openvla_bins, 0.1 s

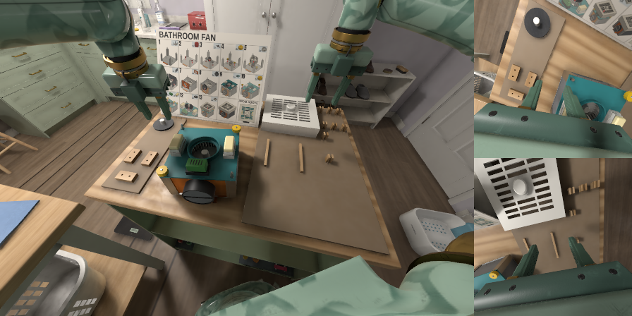R 237 -166 441, 0 64 77, 98 17 -14, 60. L -210 -116 419, -1 51 86, 100 0 1, 42. Base. Head -17 50. Camera 1265, 0 -64 -77

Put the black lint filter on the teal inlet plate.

128 128 128 128 128 128 139 118 122 138 135 127 126 97 128 128 128 128 128
